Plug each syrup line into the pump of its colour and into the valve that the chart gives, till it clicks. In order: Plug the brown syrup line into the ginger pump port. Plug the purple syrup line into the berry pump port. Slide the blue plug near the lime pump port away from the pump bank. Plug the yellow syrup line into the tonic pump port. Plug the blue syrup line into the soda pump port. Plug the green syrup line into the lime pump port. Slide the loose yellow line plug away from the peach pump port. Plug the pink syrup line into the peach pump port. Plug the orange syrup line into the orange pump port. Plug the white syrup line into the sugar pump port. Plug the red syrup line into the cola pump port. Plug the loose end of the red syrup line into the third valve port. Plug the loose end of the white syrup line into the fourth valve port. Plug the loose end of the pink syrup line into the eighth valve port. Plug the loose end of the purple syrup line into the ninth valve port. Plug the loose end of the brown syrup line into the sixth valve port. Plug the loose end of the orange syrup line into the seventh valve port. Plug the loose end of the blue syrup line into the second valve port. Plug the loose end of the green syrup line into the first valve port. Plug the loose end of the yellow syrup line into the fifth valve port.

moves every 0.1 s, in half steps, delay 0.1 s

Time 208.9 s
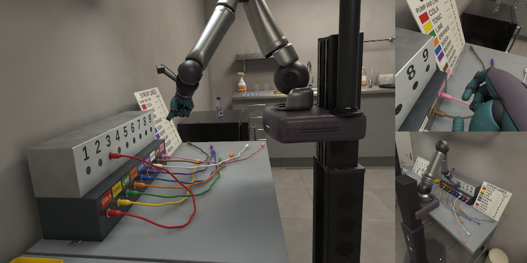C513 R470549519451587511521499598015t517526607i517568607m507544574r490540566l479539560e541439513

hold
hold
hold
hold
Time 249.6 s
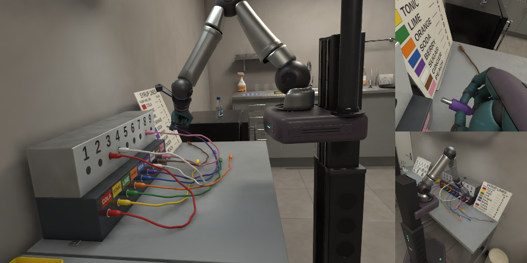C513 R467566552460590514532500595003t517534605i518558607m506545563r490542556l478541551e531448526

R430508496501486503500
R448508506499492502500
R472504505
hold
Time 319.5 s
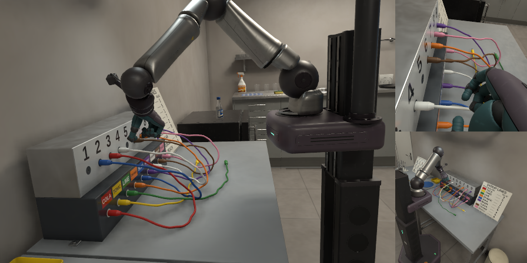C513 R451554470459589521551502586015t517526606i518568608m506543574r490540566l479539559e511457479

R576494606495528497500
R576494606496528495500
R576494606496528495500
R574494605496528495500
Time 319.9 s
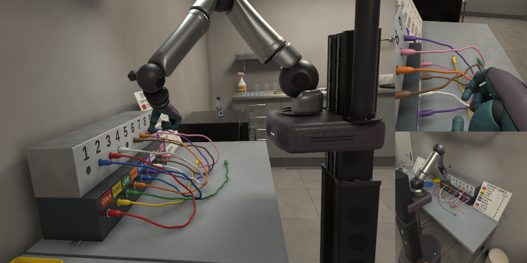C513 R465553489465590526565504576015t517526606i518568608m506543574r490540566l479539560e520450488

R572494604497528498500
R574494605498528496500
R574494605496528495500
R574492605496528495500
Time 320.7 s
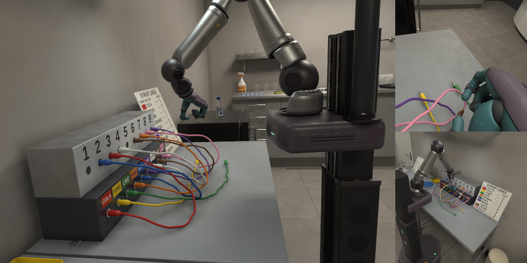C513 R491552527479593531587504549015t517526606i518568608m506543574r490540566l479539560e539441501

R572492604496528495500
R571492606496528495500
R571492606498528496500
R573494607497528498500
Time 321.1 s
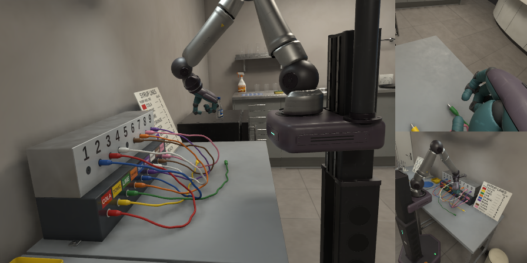C513 R504550547487594531595502532015t517526606i518568608m506543574r490540566l479539560e546440505

R574502605497528498500
R574514602497528498500
R564542591497528498500
R552570576497526498500
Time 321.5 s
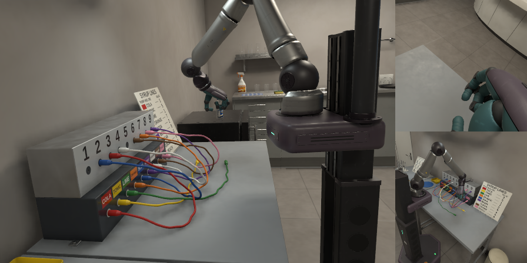C513 R518552566494595530599501515015t517526606i518568608m506543574r490540566l479539560e549442512

R534598549497522498500
R520614528498516499500
R509624508498512499500
R504626501500510500500
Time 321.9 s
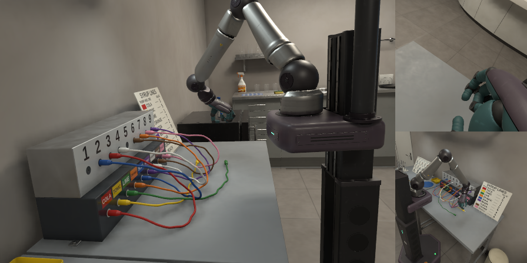C513 R523570575499596528600500502015t517526606i518568608m506543574r490540566l479539560e544452524

R503624492500510500500
R502618482500510500500
R498598456499508502500
R495572429499504502500
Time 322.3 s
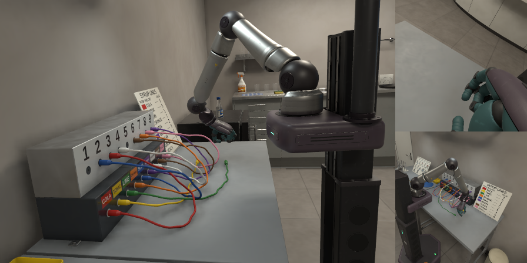C513 R524593573502596528600500495015t517526606i518568608m506543574r490540566l479539560e534467534

R494544405
R494524397
R495512407
R497506426
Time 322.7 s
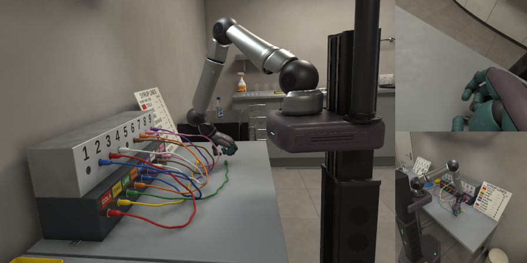C513 R522601557501596528600500494015t517526606i518568608m506543574r490540566l479539560e527472533

R498504456
hold
R502500494
hold
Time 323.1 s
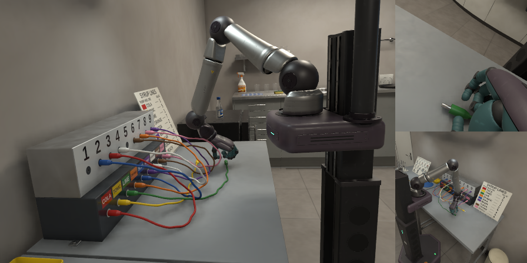C513 R522602550501596528600500494015t517526606i518568608m506543574r490540566l479539560e525471530

R503498499
R503500499
R505512496498498499500
R506524492498496499500
R504530493
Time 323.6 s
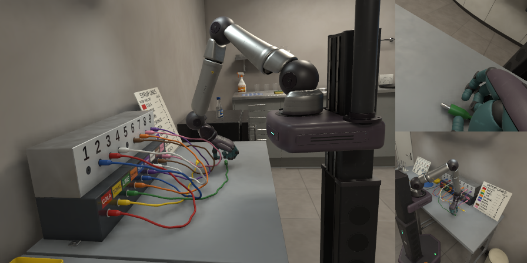C513 R522603549501596527600500495015t517526606i518568608m506543574r490540566l479539560e524472531

R504528498
R503518499
R503508499
hold
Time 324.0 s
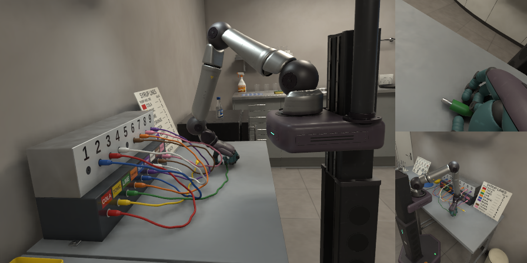C513 R523607549501596527600500496015t517526606i518568608m506543574r490540566l479539560e522476532

Rt500505500i500495500
hold
Ri500495500
Rt500502500i501495500
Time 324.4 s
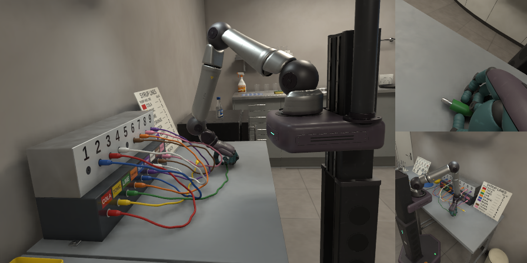C513 R523608549501596527600500496009t517530607i518563608m506543574r490540566l479539560e522476532

Ri501495500
Rt500502500i500495500
R501496498t500501499i500497499
R500474500t501508495i502492495m500500498r500501498l500501498
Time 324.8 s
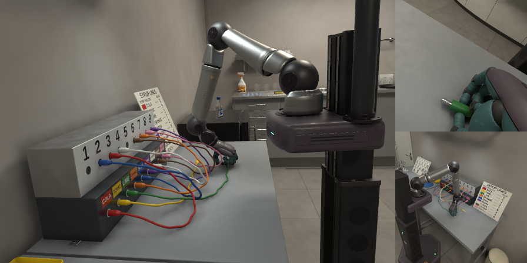C513 R523608549501596527600500496005t517531607i518559608m507543574r490540566l479539560e522476532

R500452500t502515491i503486490m500500497r500500497l501500497
R502440501t502517491i503485490m500500497r500500497l501501497
R504444498t502517492i502483490m500500497r500500497l501501497
R503462499m500500497r500500497
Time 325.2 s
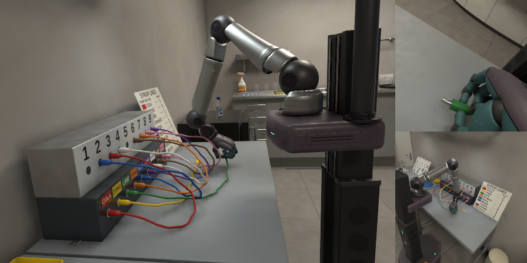C513 R523600549501596527600500496002t518534605i520558607m507543571r490540563l479539557e525470530

Rm500500497r500500497l500500498
Rm500500497r500500497l500500498
hold
Ri502483489m500500497r500501497l500501498
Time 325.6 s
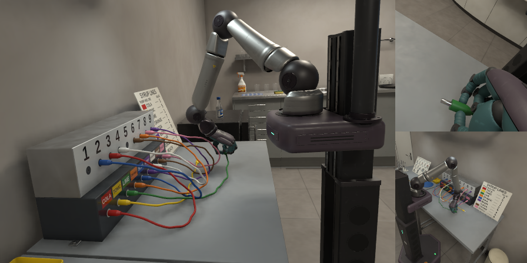C513 R523596549501596527600500496002t517534606i520558608m507543567r490540559l479540554e527467529

hold
hold
R501500498m500501498r499501499l500501499
R501500496
hold
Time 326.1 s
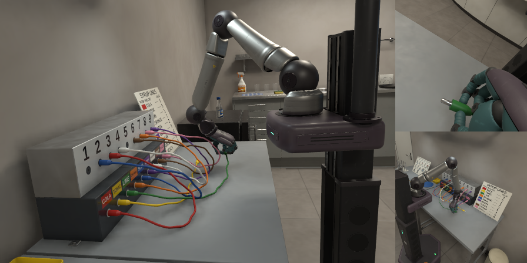C513 R523596549501596527600500496002t517534606i519558608m507544564r490541557l479541552e527467529

Rm500501499r500502499
hold
hold
R513478487501494498500
R525454473503488499500
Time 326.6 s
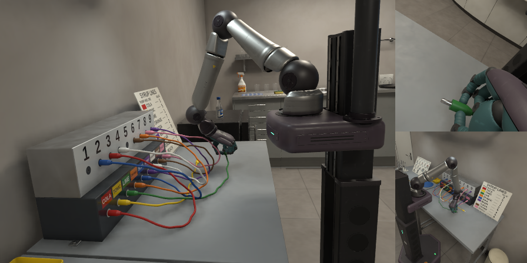C513 R523596548501596527600500496003t517534606i519558608m507545562r490543556l478542551e527467529

R537430452503482499500
R540418437502480501500
R533416421503476502500
R521424408504472501500
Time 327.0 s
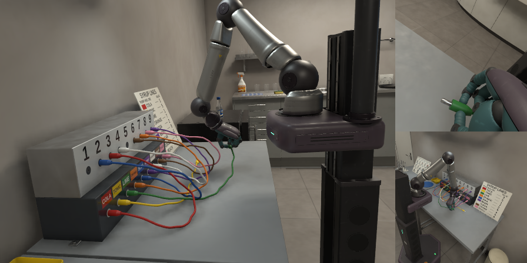C513 R528586541499596528600500505003t517534606i519558608m507545562r490543556l478542551e532456521

R505440395504470501500
R489456387504468501500
R479468385503468499500
R474472384503468499500
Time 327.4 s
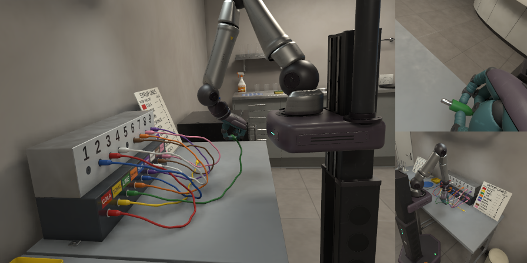C513 R529574523492595530597500524003t517534606i519558608m507545562r490543556l478542551e537444506

R473474383502470501500e485492451
R473474383503470502500
R470474383503470502500
R466474386503470502500
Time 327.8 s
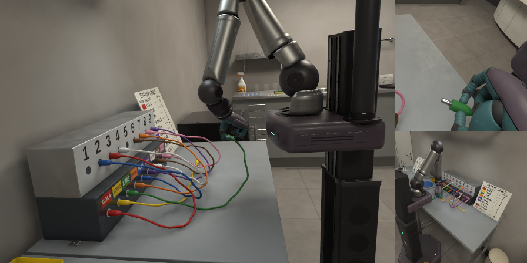C513 R524569502486594530590500543003t517534606i519558608m507545562r490543556l478542551e534442496

R460476387502470501500
R454478389502470501500
R445478396502470501500
R434480401502470504500
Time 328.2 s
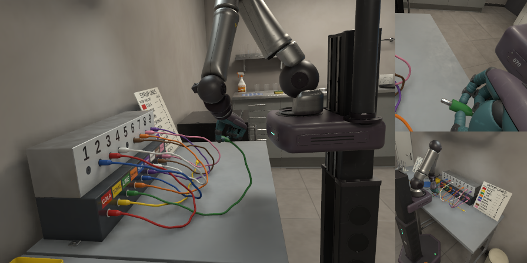C513 R516564481479593529581500559003t517534606i519558608m507545562r490543556l478542551e529443487

R427482408502470504500
R418484414502472504500
R410486423501474503500t504517491
R404488431501474503500
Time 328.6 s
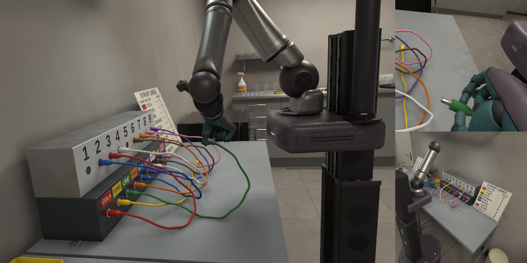C513 R503561463473593526568500573003t517534606i519558608m507545562r490543556l478542551e522448479

R401490436502474504500
R399492439502476504500
R399492439501476506500
R399492439501476506500
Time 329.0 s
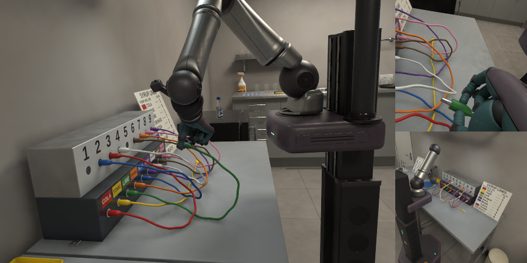C513 R484559450468592523556499583003t519534606i519558608m507545562r490543556l478542551e514454472

R400492438501476506500
R400492438501476503500
R399494439501476503500
R397496445501476506500
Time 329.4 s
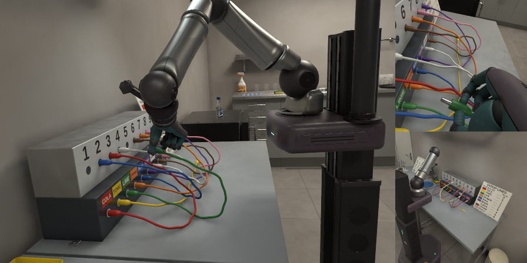C513 R465558438463591518543500590003t519534606i519558608m507545562r490543556l478542551e508461465

R399506456501478506500
R405518470499482504500
R415534486501486503500
R425542500501490503500
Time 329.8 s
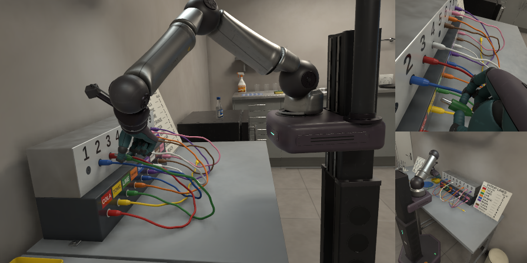C513 R446559428460591514531499595003t519534606i519558608m507545562r490543556l478542551e503470458

R440542508501492503500
R452536511499494502500
R473522508
R488510507499498502500
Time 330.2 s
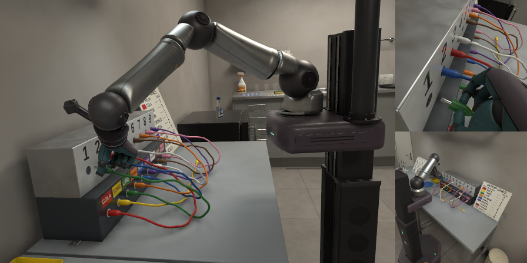C513 R434567428459590512526499597003t519534606i519558608m507545562r490543556l478542551e498479455

hold
hold
hold
hold
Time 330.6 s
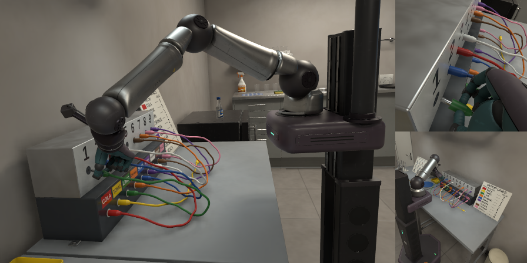C513 R432568429458590511525499597003t519534606i519558608m507545562r490543556l478542551e498480455

hold
hold
hold
R502496504
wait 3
R497500498
R492502497
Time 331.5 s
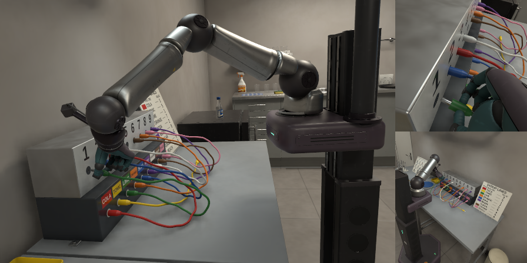C513 R432568429458590511525500597003t519534606i519558608m507545562r490543556l478542551e498480456

R489500498
R493498500500498500500
R496492502499496502500t501517491
R497488505499492502500
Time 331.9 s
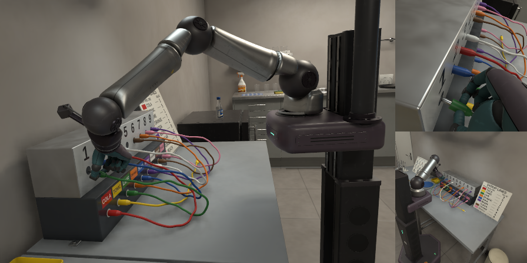C513 R430568428458590511525499597003t519534606i519558608m507545562r490543556l478542551e497482455

R496486507
R494488506500496500500
hold
hold
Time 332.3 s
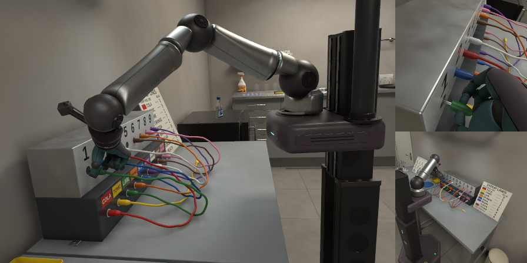C513 R429567429457590509521500598003t518534606i519558608m507545562r490543556l478542551e498480456

hold
R494494501499504502500
R489494502499510502500
R483494503501514503500
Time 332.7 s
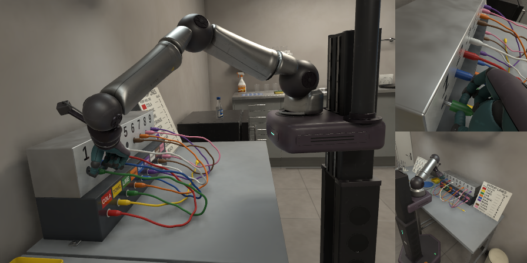C513 R429566429458590510522500598003t517534606i519558608m507545562r490543556l478542551e498480456

R483494503501514503500
R482494505502514504500
R479496505501512506500
R479496505501508506500
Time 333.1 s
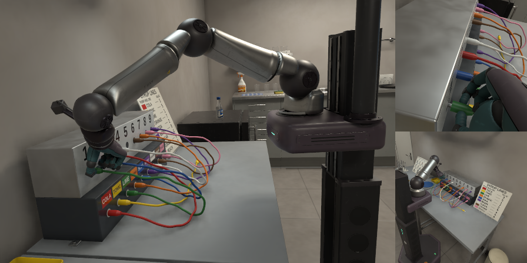C513 R427566429458590514530500595003t516534606i519558608m507545562r490543556l478542551e497484453

R479496505501506506500
R484496506501504506500
R489496505502500508500
R495498504502490508500
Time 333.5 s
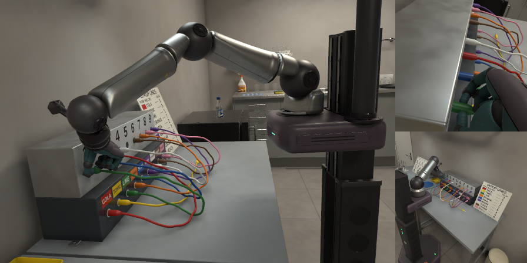C513 R426566430456588516534500594003t514534606i519558608m507545562r490543556l478542551e496486452

R501498506501480506500
R502498504501482503500
hold
hold
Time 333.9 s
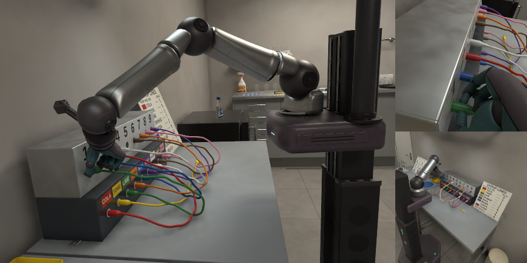C513 R426566430452587513526500596003t515534606i519558608m507545562r490543556l478542551e497482454

hold
R503500502499496502500
R506500502499492502500
R506502502500492500500t503517490
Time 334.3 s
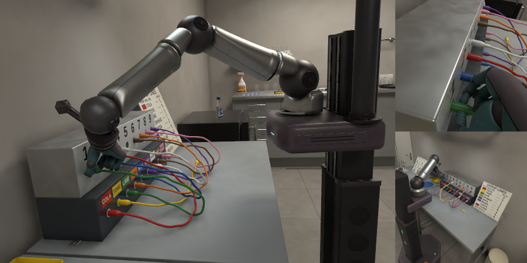C513 R426566430451587512524500597003t516534606i519558608m507545562r490543556l478542551e498482454

Rt502513493i502487492
R504500501500498500500t500505498i500495498
R504500501t500499500i500501500
Rt499496501i499503500
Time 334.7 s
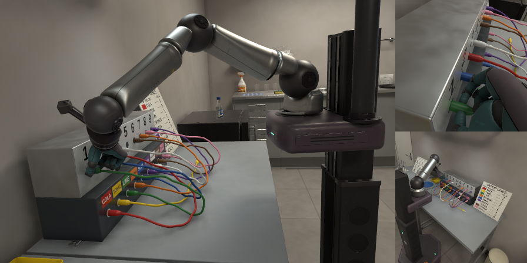C513 R426566430451587511521500598004t517533606i519559608m507545562r490543556l478542551e498480455

Rt499495501i500505500
Rt500492500i499509499m500499505r500498503l501498502
Rt501495500i499507499m500498507r500499503l500499503
Rt501498499i499503500m500499508r500498506l500498506
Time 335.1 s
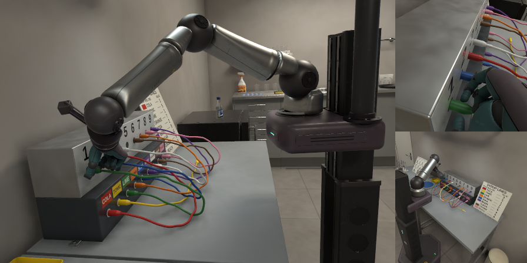C513 R426566429451587510521500598014t516526607i518567608m507544565r490542557l479541552e498480455

R503494502m500500506r500499504
R513472502500504500500m500500504l500500503
R526448505500506500500t500505500i500495500m500500503r500499504l501500503
R538438533500506500500
